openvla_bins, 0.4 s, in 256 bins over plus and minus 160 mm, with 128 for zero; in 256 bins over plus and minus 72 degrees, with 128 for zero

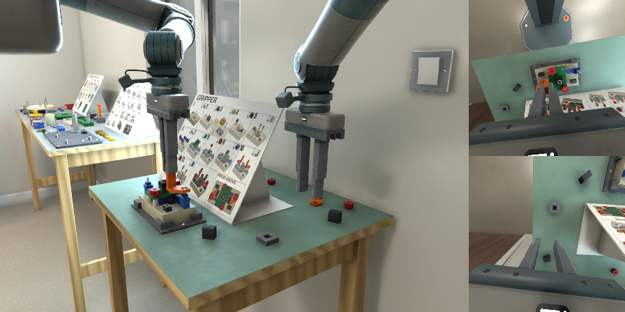R 159 70 772, 0 97 26, -49 -23 84, 36. L -147 25 834, 0 97 25, -55 -21 81, 9. Base. Camera 367, 0 -97 -25

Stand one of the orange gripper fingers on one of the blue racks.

128 128 128 128 128 128 71 128 135 130 128 128 128 12 128 128 128
